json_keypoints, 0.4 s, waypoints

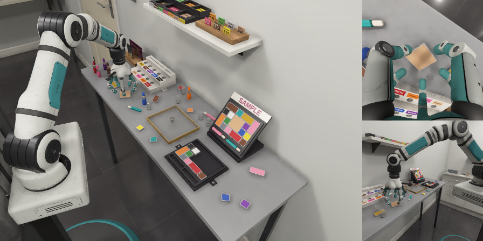R 382 538 42, 0 0 -100, 17 98 0, 75, tips 0 -45 147, 43 -14 147, 27 37 147, -27 37 147, -43 -14 146. Base. Camera 278 -606 826, 25 70 -67, 94 -34 0
{"arm": {"points": [382.0, 538.6, 162.3, 373.7, 491.5, 42.4, 390.3, 585.0, 42.1], "thumb": [0.0, -45.4, 146.7], "index": [43.1, -13.9, 146.6], "middle": [26.6, 37.0, 146.6], "ring": [-26.7, 36.9, 146.7], "little": [-43.2, -14.3, 146.4]}, "base": [0.0, 0.0, 0.000]}

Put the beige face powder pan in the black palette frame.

{"arm": {"points": [382.0, 539.1, 139.5, 375.2, 497.1, 19.6, 389.7, 580.4, 19.5], "thumb": [0.0, -40.1, 146.7], "index": [37.9, -11.9, 146.6], "middle": [23.4, 33.0, 146.6], "ring": [-23.7, 32.9, 146.7], "little": [-39.0, -12.2, 146.4]}, "base": [0.1, 0.0, 0.000]}
